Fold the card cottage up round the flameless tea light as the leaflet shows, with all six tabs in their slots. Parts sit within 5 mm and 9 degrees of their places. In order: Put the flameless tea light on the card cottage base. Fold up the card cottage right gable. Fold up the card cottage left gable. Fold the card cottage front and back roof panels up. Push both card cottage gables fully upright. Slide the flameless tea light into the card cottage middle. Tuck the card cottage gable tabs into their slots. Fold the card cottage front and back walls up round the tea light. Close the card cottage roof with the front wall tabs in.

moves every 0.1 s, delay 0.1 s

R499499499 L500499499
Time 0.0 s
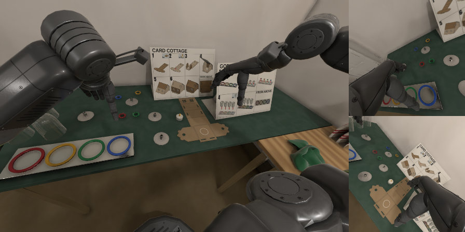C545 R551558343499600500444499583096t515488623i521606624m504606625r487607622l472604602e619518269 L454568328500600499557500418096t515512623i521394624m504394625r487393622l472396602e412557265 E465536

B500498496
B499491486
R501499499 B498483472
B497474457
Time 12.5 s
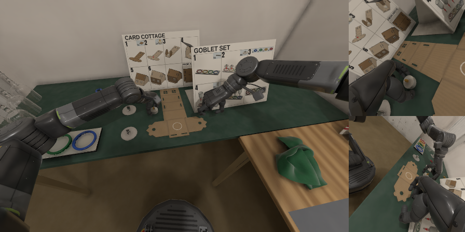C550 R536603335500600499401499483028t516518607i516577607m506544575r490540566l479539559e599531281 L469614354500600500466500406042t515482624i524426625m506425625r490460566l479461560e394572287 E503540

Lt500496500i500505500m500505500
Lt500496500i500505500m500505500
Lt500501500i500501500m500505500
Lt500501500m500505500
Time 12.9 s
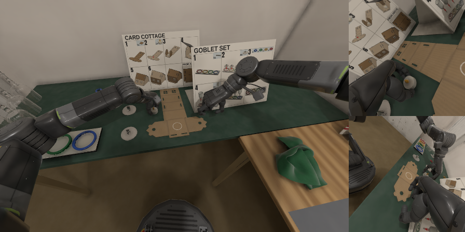C550 R536603335500600499401499483028t516518607i516577607m506544575r490540566l479539559e599531281 L469614354500600500466500406033t515479624i524430626m506431625r490460566l479461560e394572287 E503540

Lm500505500
Lt500496500i500502500m500500499
L500500499t500490499i499504499m500501499r500500498l500500499
Lt501486497i499506498m500503498r500500497l501500497
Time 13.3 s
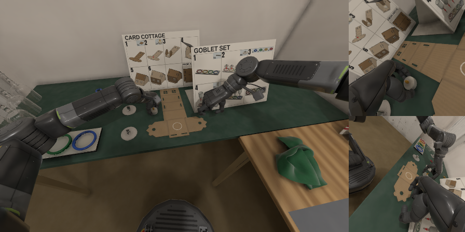C550 R536603335500600499401499483028t516518607i516577607m506544575r490540566l479539559e599531281 L469614354500600500466500406033t515481625i524431625m506435625r490460566l479461560e394572287 E503540

Lm500505498
Lt501487498i499507499m500506499r500500497l501500497
Lt501488498r500500497l501500497
hold
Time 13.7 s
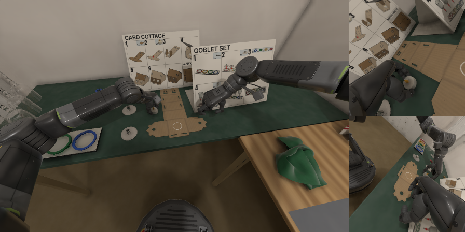C550 R536603335500600499401499483028t516518607i516577607m506544575r490540566l479539559e599531281 L469614354500600500466500406030t515478624i524432625m507434625r490460562l479461556e394572287 E503540

Lr500500497l500500498
hold
L500499499r500499497l500500498
L501493499
L502486499
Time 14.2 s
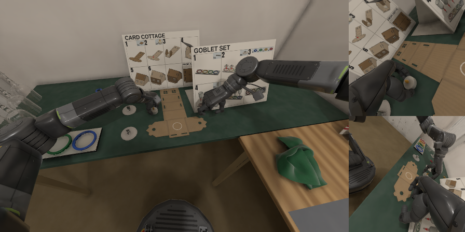C550 R536603335500600499401499483028t516518607i516577607m506544575r490540566l479539559e599531281 L469614354500600500466500406030t515478624i523432626m507435625r490460559l479461553e394572287 E503540

L506482496m499505498r499499498l500499499
L510484492
L516487487
L520490483m500505498r500498499l500499499
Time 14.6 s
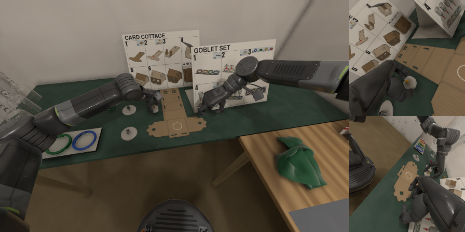C550 R536603335500600499401499483028t516518607i516577607m506544575r490540566l479539559e600531281 L471609352500600500466500406030t515478624i523432626m506435625r490459557l479460552e395570288 E503540

L525493480
L526494479
L527495478
L525497478e514500509
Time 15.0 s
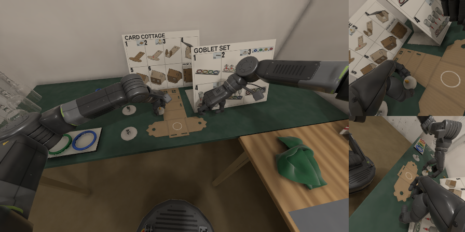C550 R536603335500600499401499483028t516518607i516577607m506544575r490540566l479539559e599531281 L480606346500600500466500406030t515478624i523432626m506435625r490457556l478459551e399570291 E503540

L524500479e514501508
L523502480e515502508
L523502481
L522503481
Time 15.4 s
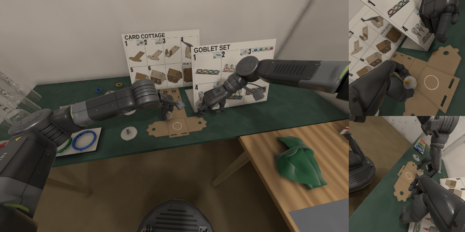C550 R536602335500600499401499483028t516518607i516577607m506544575r490540566l479539559e599530281 L490606337500600500466500406030t515478624i523432626m506435625r490457556l478459551e406571294 E503540

L518505484
L515508488
L508510492
L504509495
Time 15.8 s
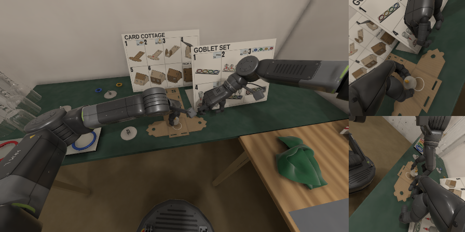C550 R536602335500600499401499483028t516518607i516577607m506544575r490540566l479539559e599530281 L497609331500600500466500406030t515478624i523432626m506435625r490457556l478459551e411574296 E503540

L501506497
hold
L500499499
hold
